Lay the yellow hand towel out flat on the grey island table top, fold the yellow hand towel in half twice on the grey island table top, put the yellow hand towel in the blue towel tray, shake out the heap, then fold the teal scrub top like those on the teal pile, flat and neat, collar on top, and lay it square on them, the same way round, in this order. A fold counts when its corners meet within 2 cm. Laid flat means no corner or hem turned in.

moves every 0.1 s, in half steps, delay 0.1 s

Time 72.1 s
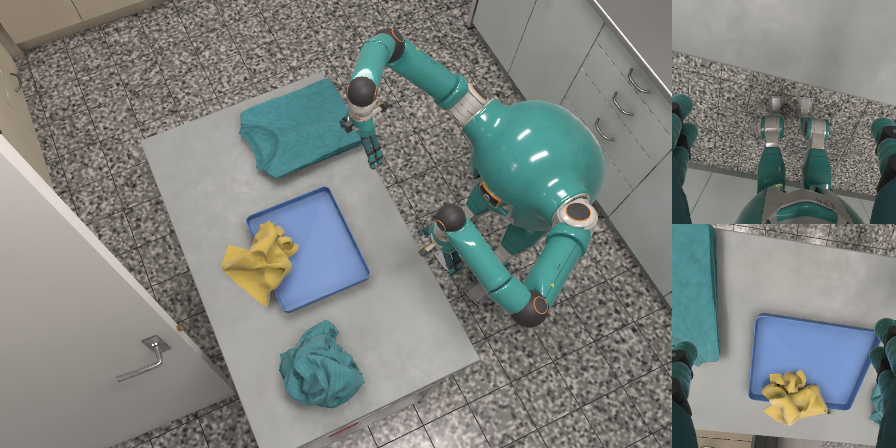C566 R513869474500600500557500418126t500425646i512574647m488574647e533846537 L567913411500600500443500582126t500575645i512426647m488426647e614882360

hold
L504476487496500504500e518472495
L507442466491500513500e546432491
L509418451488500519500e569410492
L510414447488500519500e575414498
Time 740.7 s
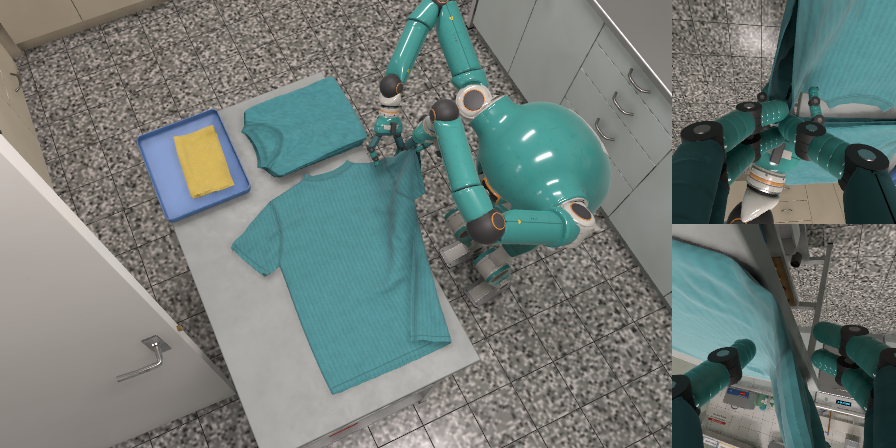C566 R536936496493572430595526518035t500474645i512526647m488525647e577870597 L554891485481597518410490457000t500505643i512495645m488494646e588857406

R500504494t500505500i500495500m500495500
Rt500504500i500495500
R500500500t500500501i500500501m500499500
Rt500506499i500496499m500495499
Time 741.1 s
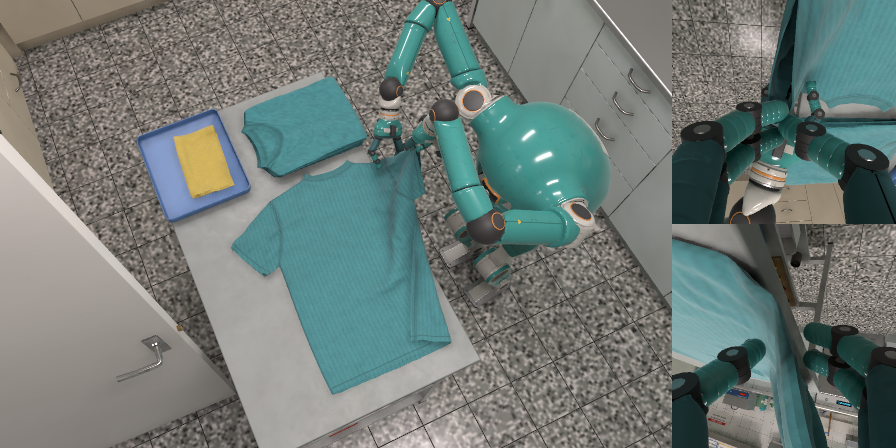C566 R536937495493572430595526518026t500478645i512521646m488521647e576870597 L554891485481597518410490457000t500505643i512495645m488494646e588857406

Rt500503500i500497500m500496500
Rt500505500i500495500m500495500
Rt500504500i500496500m500496500
Rt500504500i500496500m500495500
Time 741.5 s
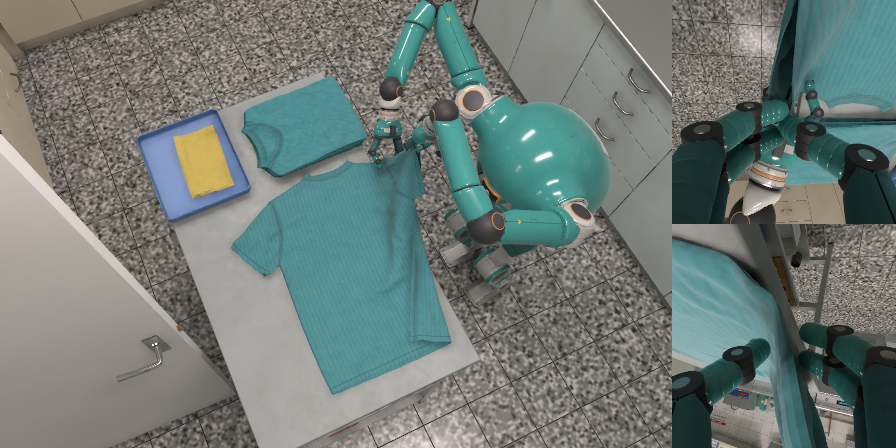C566 R536937495493572430595526518019t500481645i512519646m488517646e576870597 L554891485481597518410490457000t500505643i512495645m488494646e588857406

Rt500504500i500495500
hold
Rt500506498i500496498m500496498
Rt500512495i500491496m500491496
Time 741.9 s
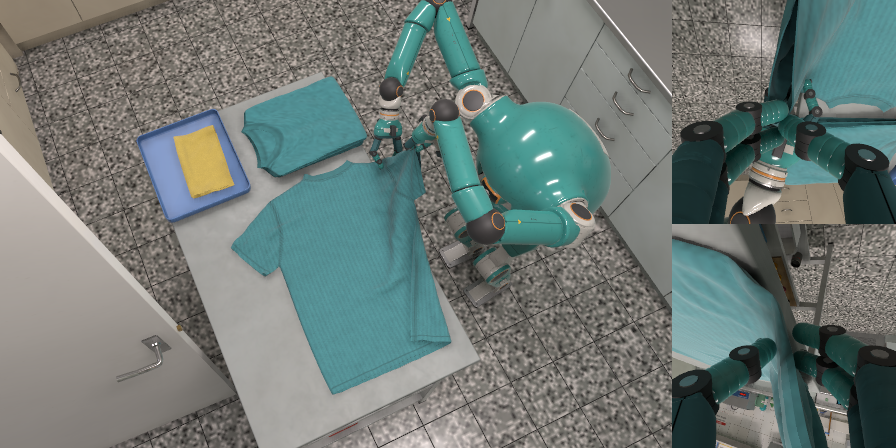C566 R536937495493572430595526518009t500487645i512513646m488513646e576870597 L554891485481597518410490457000t500505643i512495645m488494646e588857406

Rt500514494i500490496m500489496
Ri500492497m500491497
Rt500510495i500492497m500491497
Rt500511495
Ri500492497
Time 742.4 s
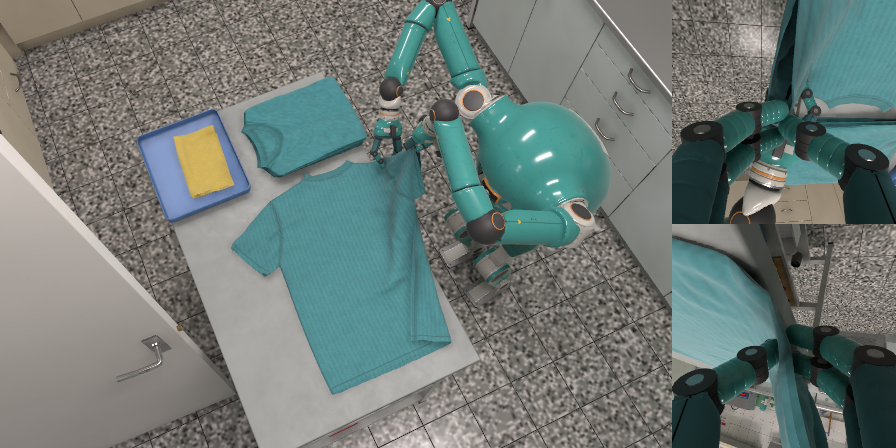C566 R536937495493572430595526518000t500492643i512509645m488508645e576870597 L554891485481597518410490457000t500505643i512495645m488494646e588857406

hold
Ri500491497m500491496
hold
Rt500512494m500490496
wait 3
R495494506508500491500 L487500494501500496500
R489488512515500481500 L472502486504502493500
R485486513519498476500 L467506483504502493500e494512495
R485486513519498476500 L469506483502502491500
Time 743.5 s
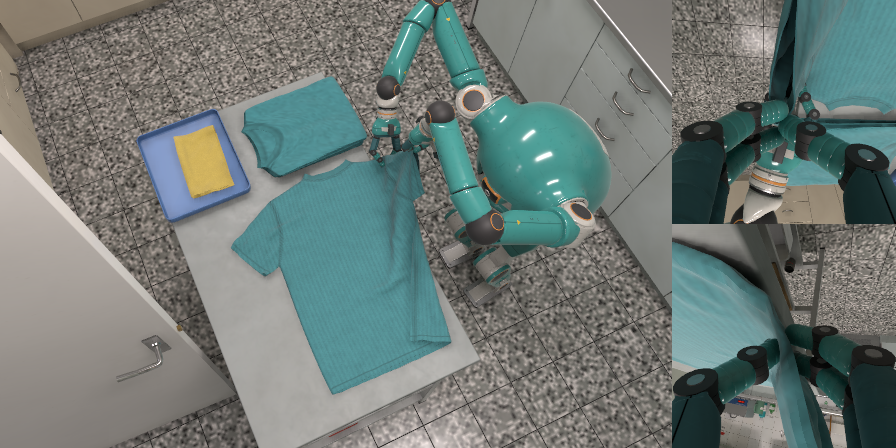C566 R535935497500577436597517520000t500492643i512509645m488508645e572871596 L550892483484597520410494458000t500505643i512495645m488494646e587859406

R486488506517498478500 L471504484501502493500
R487492496516498479500 L470506486501502493500
R485496492515498481500 L467504486501502493500
R484496494515498481500 L467502486501502493500
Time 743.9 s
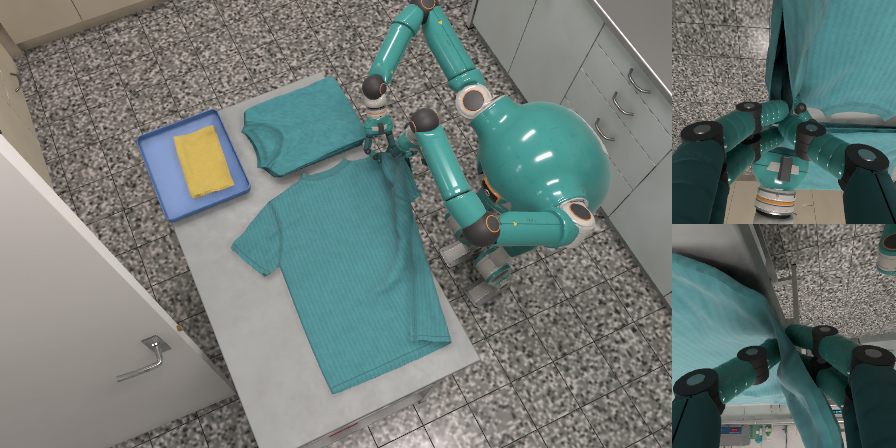C566 R532933498514583446597498522000t500492643i512509645m488508645e562875592 L544893480490597521409500459000t500505643i512495645m488494646e585862407

R486496495515498481500 L470502486500502494500
R484496494515498481500 L471502487500500494500
R484498494515498481500 L470502486501500493500
R487498494513498482500 L471504487501502493500
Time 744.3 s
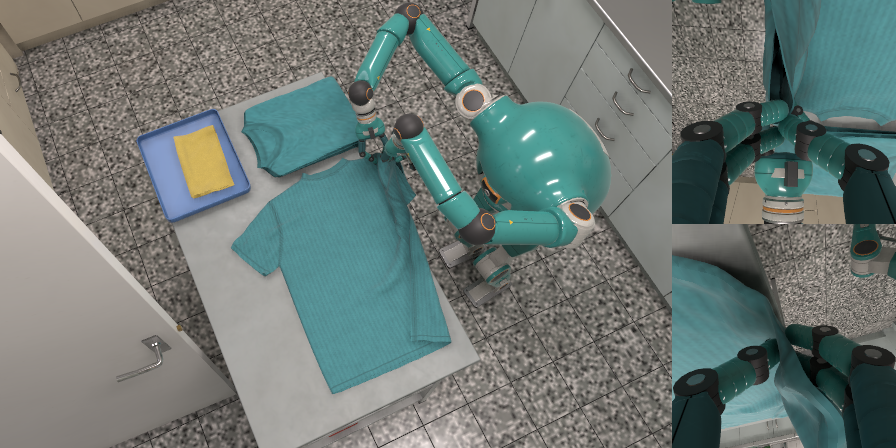C566 R529933497525585454596484523000t500493643i512509645m488508645e553879588 L538893477495598521409504460000t500505643i512495645m488494646e584863409

R491498495 L481502491
R497498497503500497500
hold
hold
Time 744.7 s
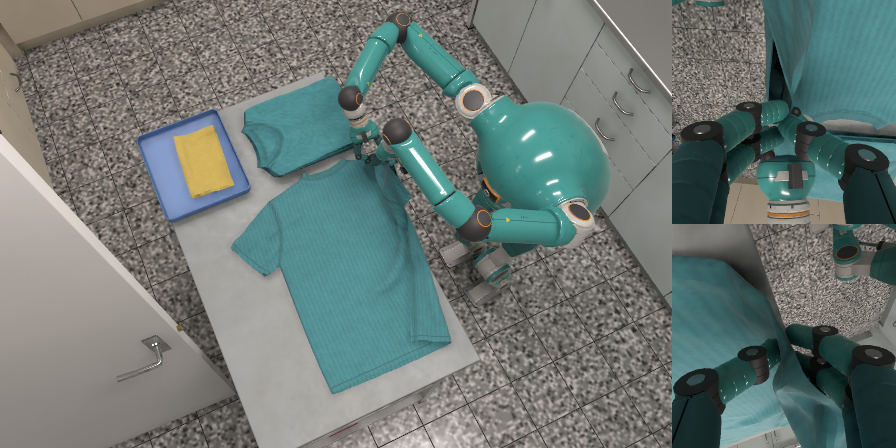C566 R528932496533586460594475522000t500493643i512509645m488508645e547882584 L534894475498598522408507461000t500505643i512495645m488494646e583864411

hold
R501502501 B501500500
R504500501 L504500501 B502500500
R506500503 L507500504 B504499500
R510500504 L510500504 B506499500
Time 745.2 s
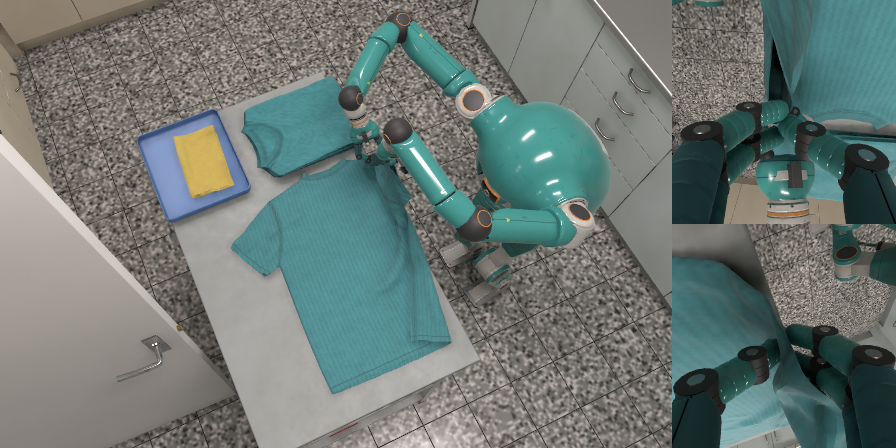C566 R528932496532586460594475522000t500493643i512509645m488508645e547882584 L534894475498598522408507461000t500505643i512495645m488494646e583864411

R514502505 L513502504e505492494 B507499500
R517500505 L517502505 B508498500
R522498506 L522498506 B510498500
R522498509 L523496507 B512498500
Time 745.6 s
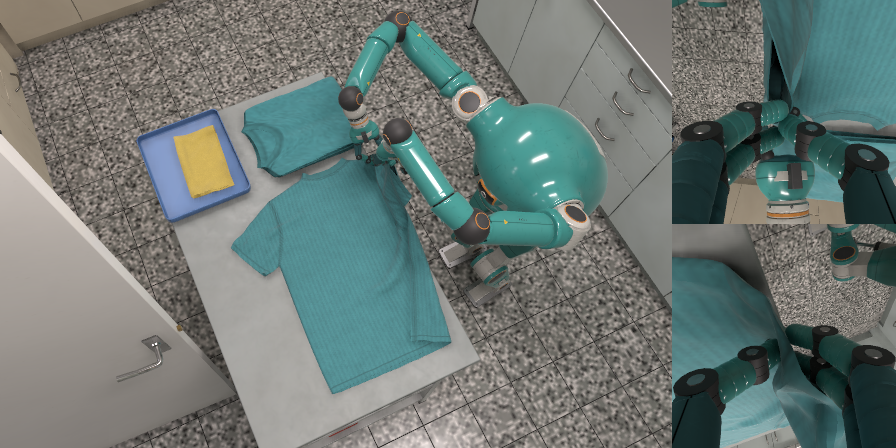C566 R528932496532586460594475522000t500493643i512509645m488508645e546881585 L535894475498598522408507461000t500505643i512495645m488494646e580863408

R523502507 L523500507 B513498500
R526502507 L526502507 B514497500
R530500508 L529500510 B515497500
R532500510 L530500508 B515497500
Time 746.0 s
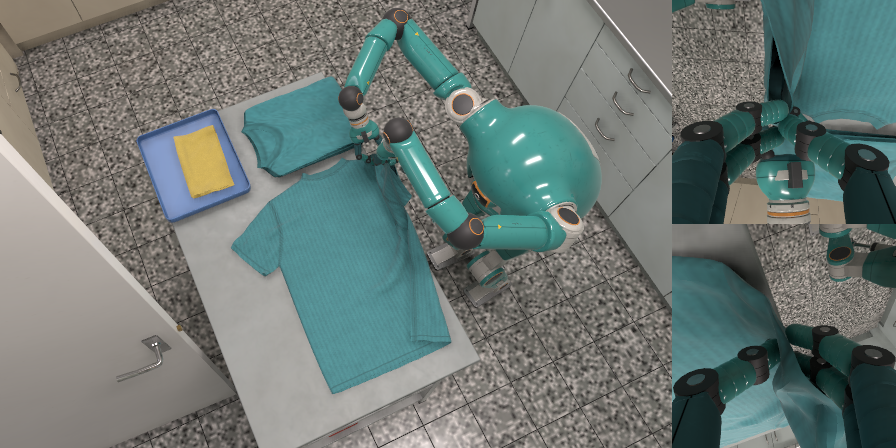C566 R528932496532586460594475522000t500493643i512509645m488508645e545879585 L534894475498598522408507461000t500505643i512495645m488494646e576863405

R530500508 L530500508 B516497500
R532500510 L533500508 B516497500
R532500510 L532500510 B516497500
R532500510 L532500510 B516497500
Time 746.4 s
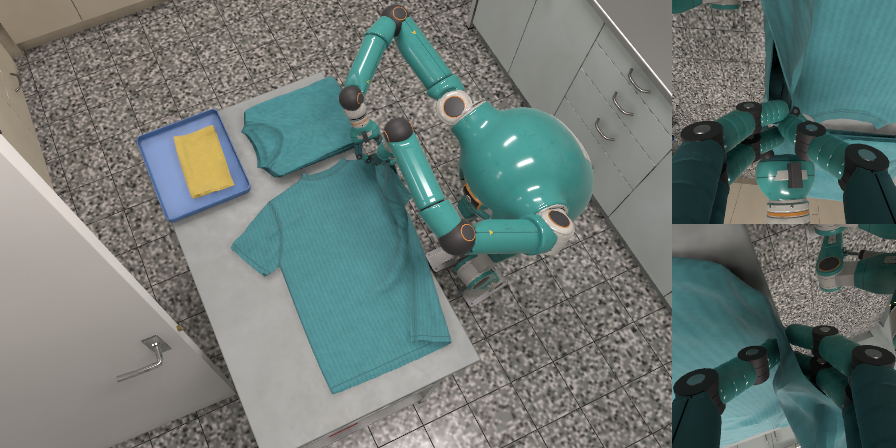C566 R528932497532586460594475522000t500493643i512509645m488508645e544876586 L535894475498598522408507461000t500505643i512495645m488494646e569862400

R530500508 L532500510e505490494 B516497500
R527500509 L529500510 B515497500
R527500509e520494510 L527500509 B514498500
R527500509 L526500507 B513498500
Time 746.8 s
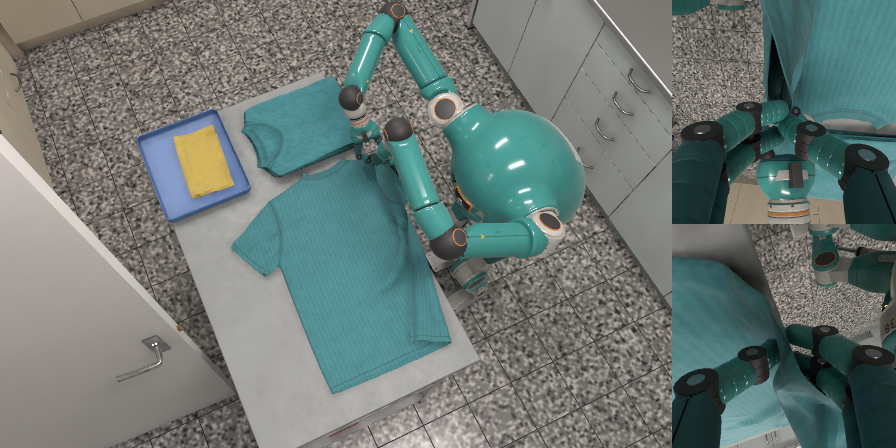C566 R528932497532586460594475522000t500493643i512509645m488508645e542873586 L534894475498598522408507460000t500505643i512495645m488494646e563861397

R524498506 L524498506 B512498500
R522500506 L522500506 B511498500
R519500506 L519500506 B509498500
R516500506 L514500505 B508498500
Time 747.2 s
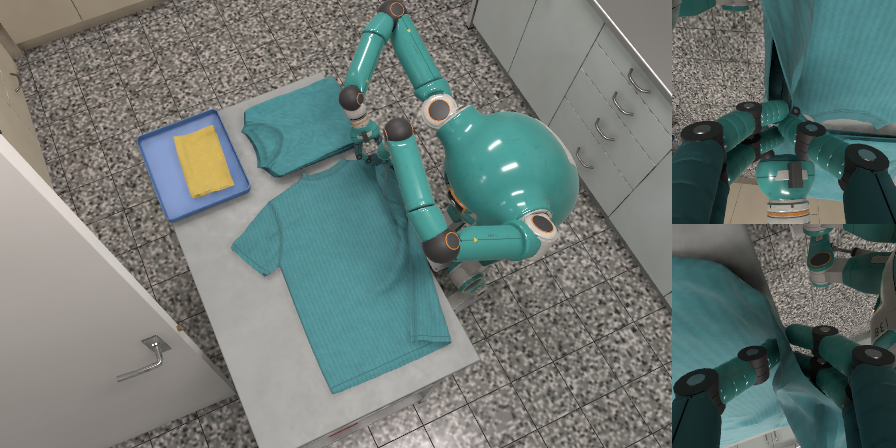C566 R528932496532586460594475522000t500493643i512509645m488508645e542872586 L534894475498598522408507461000t500505643i512495645m488494646e559860395

R512500505 L513498504 B506499500
R509500502 L510500504 B505499500
hold
hold
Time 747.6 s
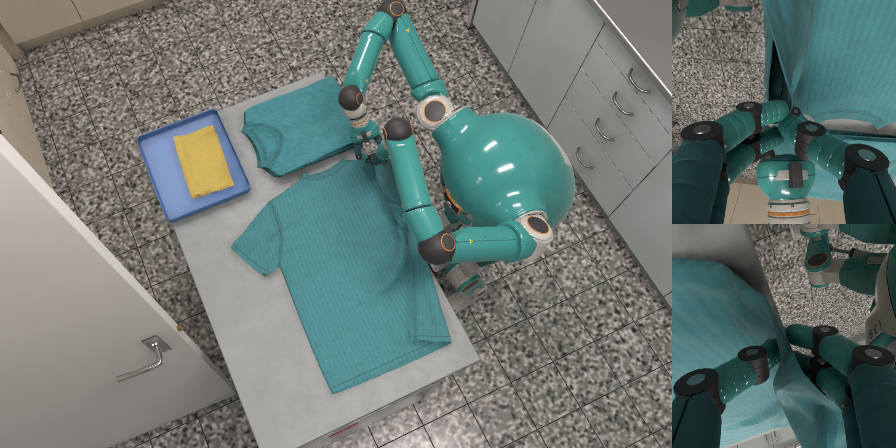C566 R528932496532586460594475522000t500493643i512509645m488508645e541871586 L534894475498598522408507461000t500505643i512495645m488494646e557860395

R501500501
hold
L501500499
hold
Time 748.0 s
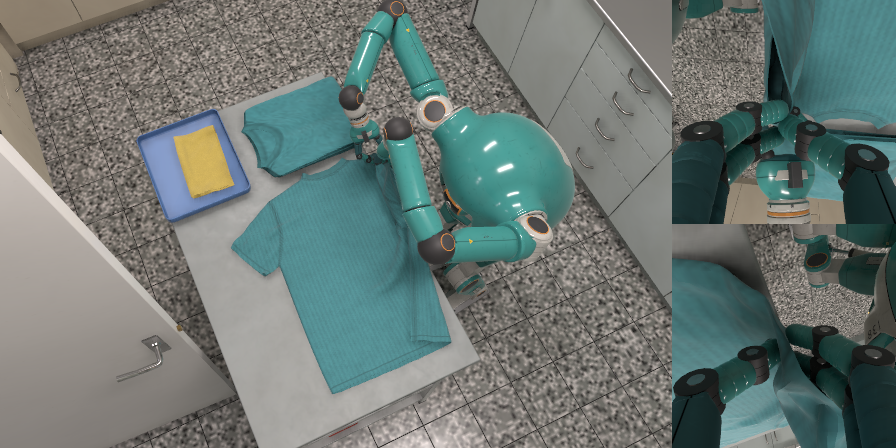C566 R528932497532586460594475522000t500493643i512509645m488508645e541871587 L535894475498598522408507461000t500505643i512495645m488494646e557860395

hold
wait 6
R496500499501498499500 L486506495501500499500
R491500498504498498500 L471510490501500496500
R489500498504498498500 L463512488501502496500
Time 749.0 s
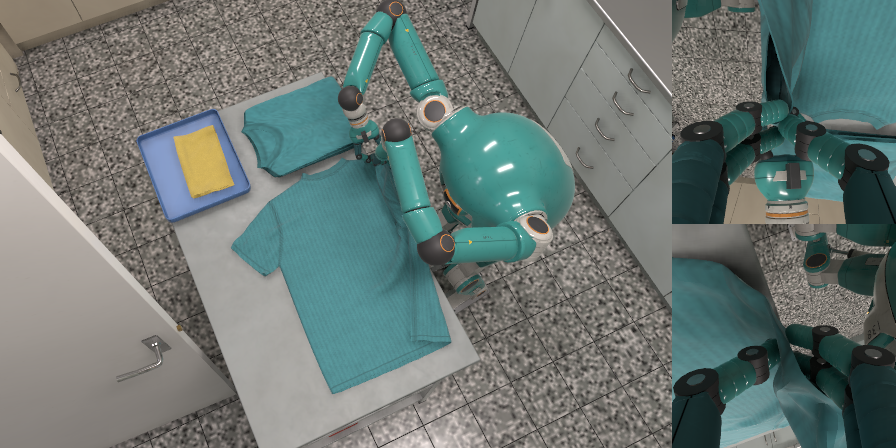C566 R527932496533586461594474523000t500493643i512509645m488508645e539872586 L532895474499597522408509461000t500505643i512495645m488494646e556861394

R487500499504496498500 L464512489503502497500
R489500501506496500500 L467512489503500497500
R487500499506498500500 L465512488501500496500
R489500498504498498500 L465514488
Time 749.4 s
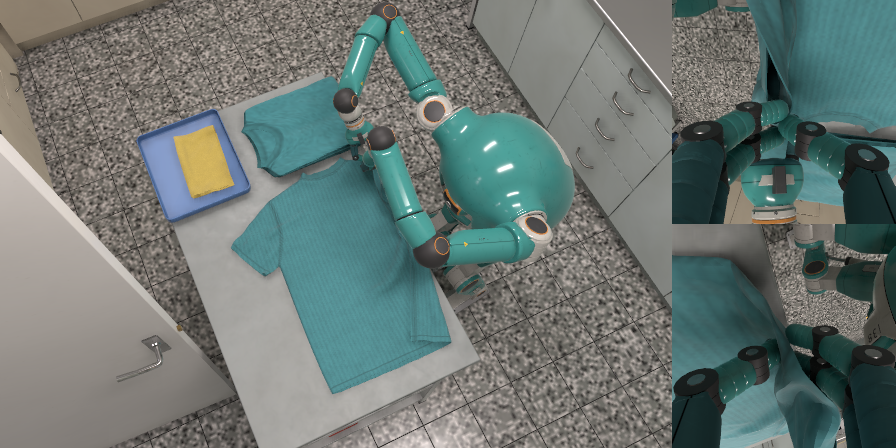C566 R524932496535587465593472524000t500493643i512509645m488508645e535873584 L524897472503597524408512461000t500505643i512495645m488494646e554865395

R490502499504496498500 L465514488501502496500
R491504498504496498500 L470518489e496510502
R493504499504498498500 L473522491500500497500
R494504497504498498500 L475522491500500497500
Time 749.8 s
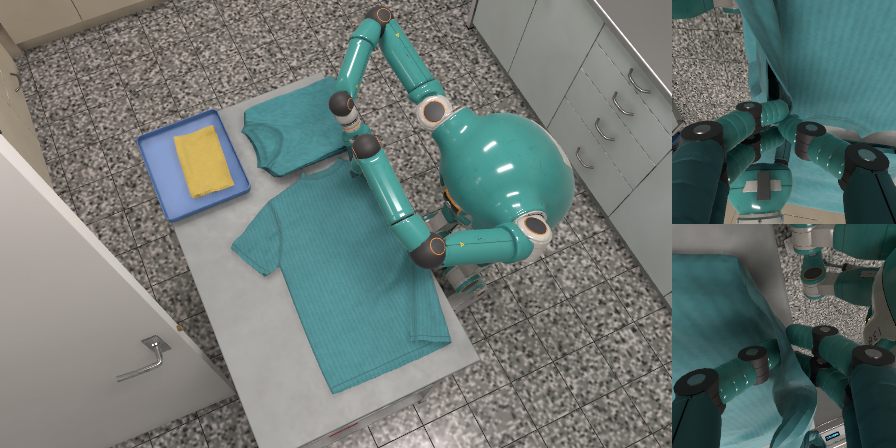C566 R523933496537588468592470525000t500493643i512509645m488508645e532875583 L518901469505597524408514462000t500505643i512495645m488494646e553868395

R494504497504498498500 L475524491501500496500
R493504496504498498500 L473526491
R493504496504498498500 L473524491501500499500
R493506499504498498500 L473522491500502497500
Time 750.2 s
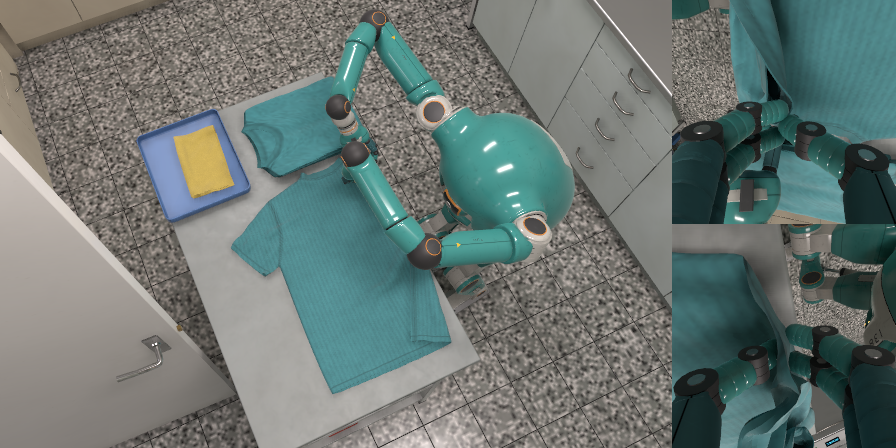C566 R521934495538588472591468526000t500493643i512509645m488508645e527877581 L512906467508596525409517463000t500505643i512495645m488494646e551872396

R493506499504498498500 L475524491501502496500
R494504497504498498500 L477524493501500496500
R494504497503498500500 L475526491500500497500
R494506497503496500500 L475526491500500497500
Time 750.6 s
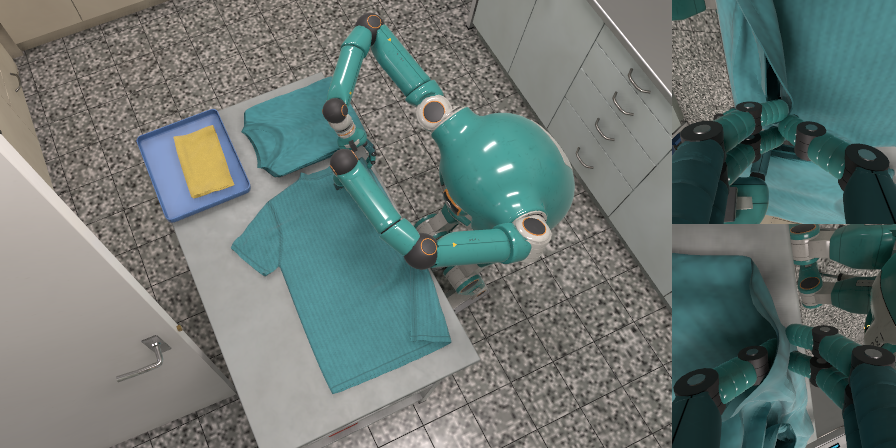C566 R520935495539588475591467526000t500493643i512509645m488508645e524879579 L507912465511596525409520464000t500505643i512495645m488494646e550876398

R494506497504496498500 L477528493501500496500
R494506497506498497500 L477530493501500496500
R494506497504498498500 L475532491501502496500
R494506497504498498500 L475530491501502496500e495512514
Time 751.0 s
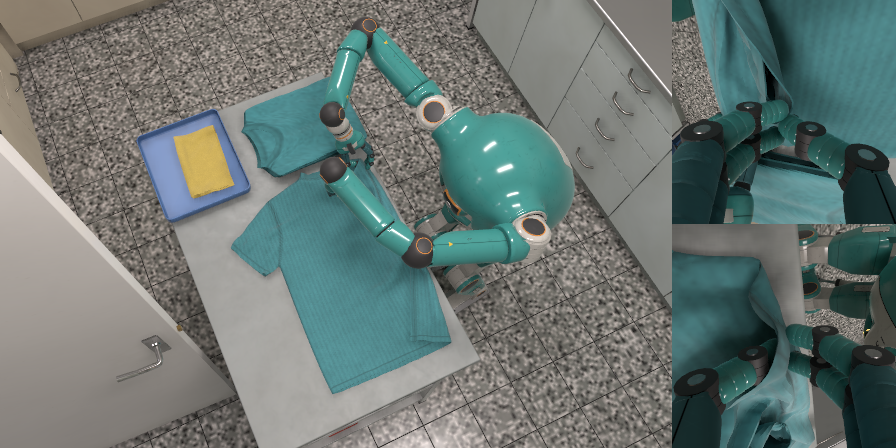C566 R519936495541589479590465527000t500493643i512509645m488508645e521881577 L502918464515595526410524464000t500505643i512495645m488494646e548881401

R494506497506498500500 L475528491
R494508497506496500500 L475528491500500497500
R494508497504496498500 L478530491501500496500
R494506500504498498500 L478532491501500496500
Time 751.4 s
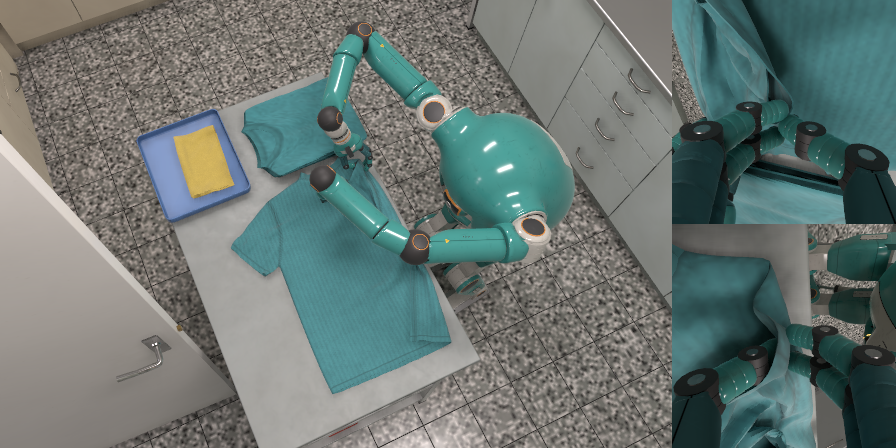C566 R517938494542589483589463528000t500493643i512509645m488508645e517883575 L497924462518595527410527465000t500505643i512495645m488494646e547884404

R494506500504498498500 L478532491501502496500
R496506499504498498500 L478532491501502496500
R497508497506496497500 L481534491501500496500
R496506496507496498500 L484534491501500496500
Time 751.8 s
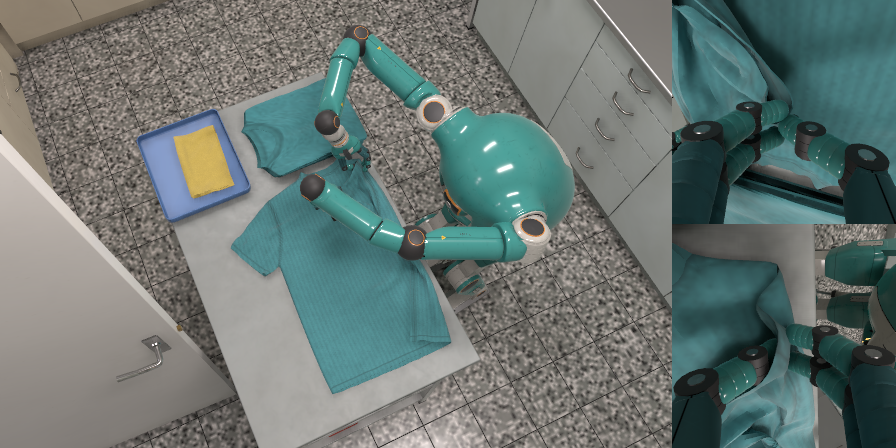C566 R517939494544589486588461528000t500493643i512509645m488508645e516884573 L493930460521594528411530466000t500505643i512495645m488494646e546887408

R496506496506498500500 L484532491
R497506497504498498500 L483532492500500497500
R497506497504496498500 L484532494501500496500
R497504500 L490520496
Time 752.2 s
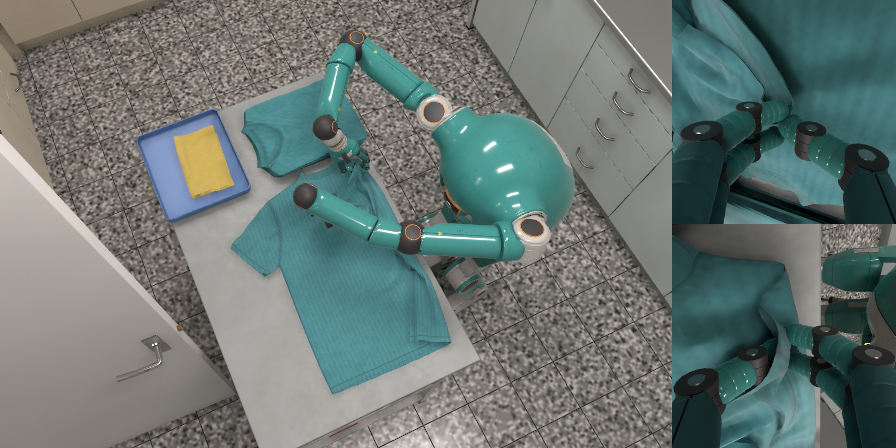C566 R516941493545589492586459529000t500493643i512509645m488508645e512887570 L489938458524593529412533467000t500505643i512495645m488494646e545892416

hold
R500500500i500490496
hold
hold
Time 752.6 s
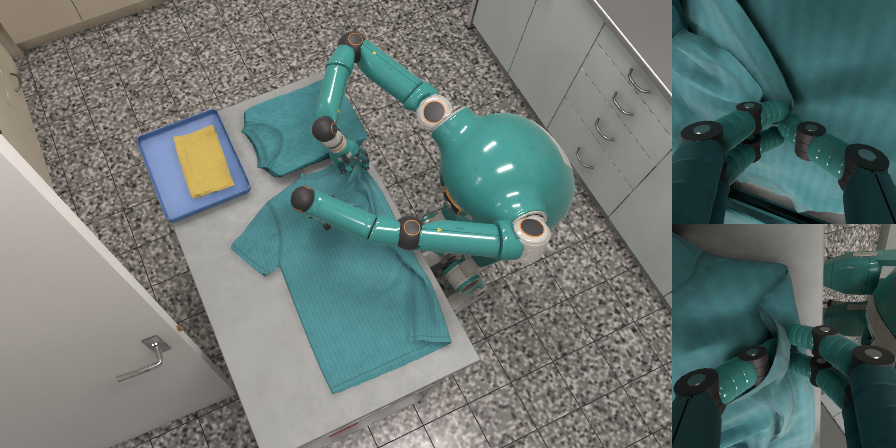C566 R516941493545589492586459529000t500493643i512509645m488508645e512887569 L489939458524593529412533467000t500505643i512495645m488494646e545892417

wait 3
R507504507
R512506511500502500500i500491496
R509502511t500507497i500494498m500493498
R502498507t500498500i500501500m500502500
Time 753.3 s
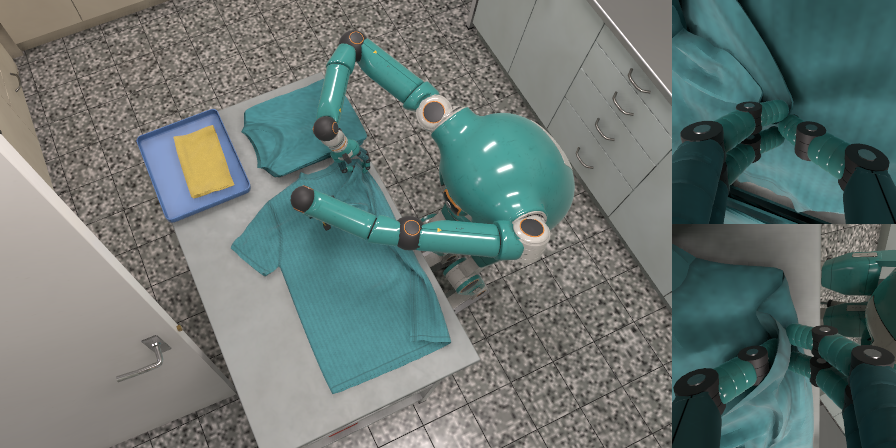C566 R517942495545589492587459528000t500493643i512509645m488508645e513886571 L489939458524593529412533467000t500505643i512495645m488494646e545892417

R499498504t500490502i500508501m500508501
R497498506t500491502i500507501m500508501
R496492513496498504500t500490502i500508501m500509501
R495486517493498510500
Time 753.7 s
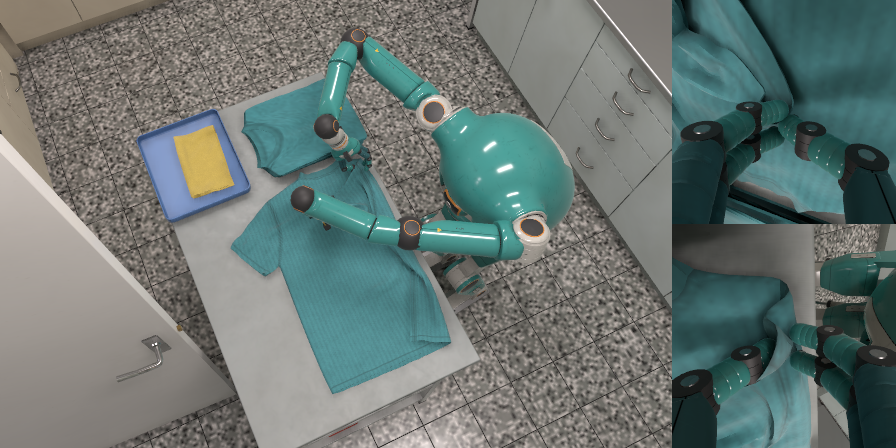C566 R517941496545589491587459528013t500485645i512515646m488514646e515885573 L489939458524593529412533467000t500505643i512495645m488494646e545892417

R494484519491498513500
R493486520491496513500i500502500
R490486520489496512500
R491482519489498512500t500496500i500504500m500504500
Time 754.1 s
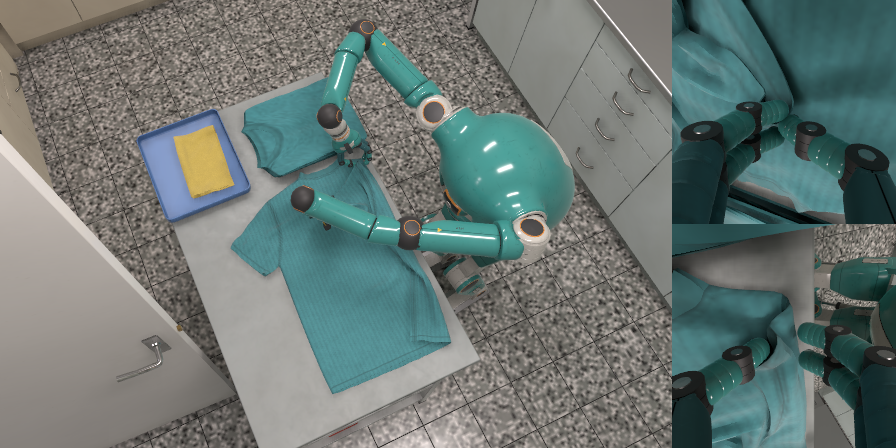C566 R515938500537592486589469533021t500480646i512518646m488518646e523879578 L489939458524593529412533467000t500505643i512495645m488494646e545892417

R488474513492496512500t500493500i500507500m500507500
R485464505494494513500t500496500i500504500m500504500
R480460501495492512500t500490500i500510500m500510500
R480458501495492512500t500497500i500504500m500504500
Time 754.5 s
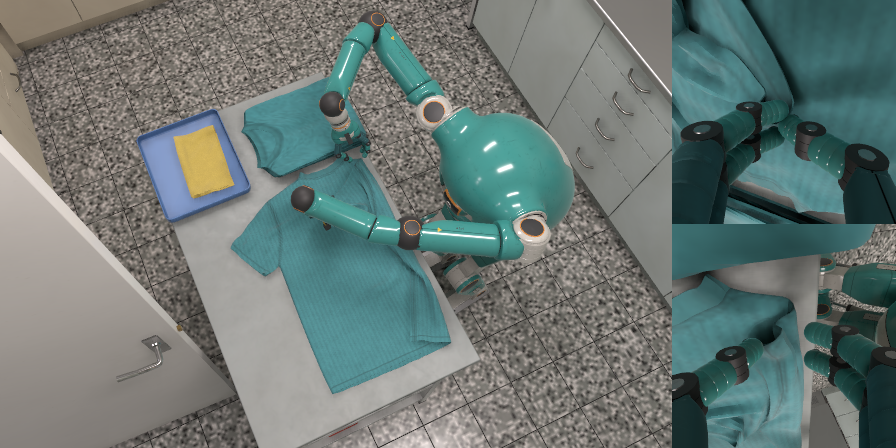C566 R512931502528594481591480538032t500475646i512524646m488524646e528876581 L489939458524593529412533467000t500505643i512495645m488494646e545892417

R482458502495492512500t500490500i500511500m500511500
R482456499495494514500t500497500i500503500m500503500
R481454485502496513500t500489500i500510500m500510500
R477450469510500509500t500497500i500503500m500503500
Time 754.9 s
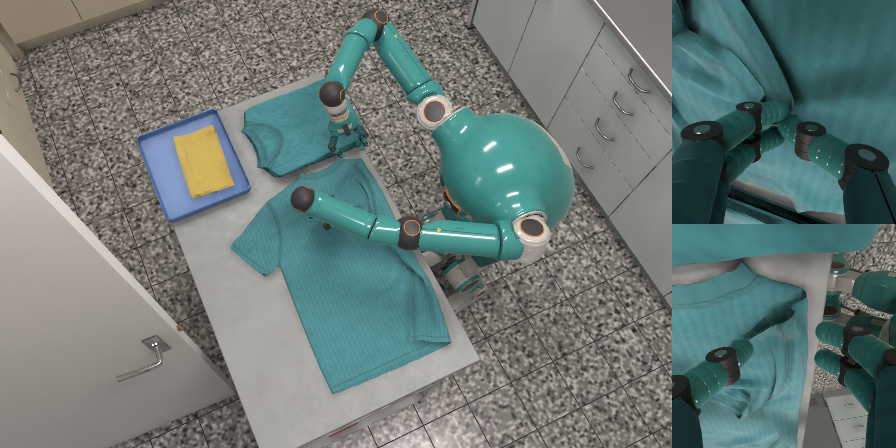C566 R508923503522595479590489543048t500467646i512532647m488532647e529876581 L489939458524593529412533467000t500505643i512495645m488494646e545892417

R475448462513500509500t500490500i500511500m500511500e427518447
R478448461513500509500t500497500i500504500m500504500
R480448463513502509500t500489500i500511500m500511500
R481452467512502508500t500484500i500516500m500516500
